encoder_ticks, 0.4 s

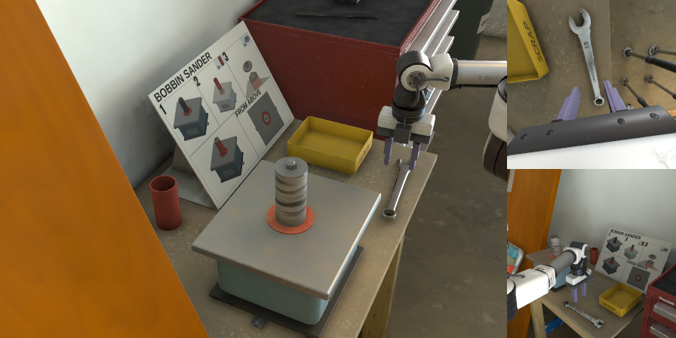R joints 112 86 -94 136 -95 90 -73, 482 -231 93, 0 0 -100, -99 -11 0, 44. Torso joints 604. Base. Camera 250 823 877, 40 -69 -61, -88 -48 -3
3322,3030,981,3593,966,3071,1222,44,604,0,0,2048

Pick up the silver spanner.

3324,3024,964,3594,951,3063,1216,44,604,0,0,2048
